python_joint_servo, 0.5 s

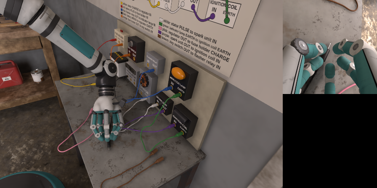R joints 22 35 103 133 -65 62, 450 -337 36, -42 -54 -73, -62 75 -21, 26, tips 0 -22 147, 21 -7 146, 12 16 146, -12 17 146, -19 -6 146. Torso joints 563. Base. Camera 216 -711 553, 59 55 -59, 71 -70 5
arm.servo_j([0.387, 0.611, 1.802, 2.326, -1.131, 1.089])
arm.gripper.move(0.026)
arm.move_thumb(0.000, -0.022, 0.147)
arm.move_index(0.021, -0.007, 0.146)
arm.move_middle(0.012, 0.016, 0.146)
arm.move_ring(-0.012, 0.017, 0.146)
arm.move_little(-0.019, -0.006, 0.146)
torso.move(0.563)
base.move(0.000, 0.000, 0.000)

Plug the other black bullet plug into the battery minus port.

arm.servo_j([0.382, 0.629, 1.807, 2.307, -1.105, 1.104])
arm.move_thumb(0.000, -0.021, 0.147)
arm.move_index(0.020, -0.007, 0.147)
arm.move_middle(0.012, 0.017, 0.146)
arm.move_ring(-0.013, 0.018, 0.146)
arm.move_little(-0.020, -0.006, 0.146)
